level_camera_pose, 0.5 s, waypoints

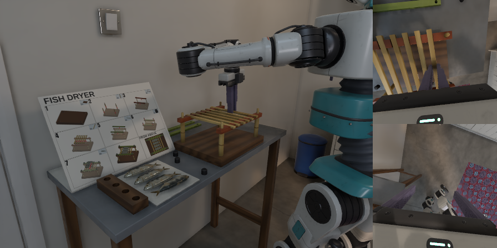R 733 149 1107, 0 100 0, 82 0 -57, 128. L 198 268 1030, 7 99 8, 67 -11 73, 14. Base. Camera 412, 0 31 95, 100 0 0
R683537527500600500582500443128 L549567508507599508567489573014 B500500500

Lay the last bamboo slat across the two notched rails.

L550568508500600501568499574000
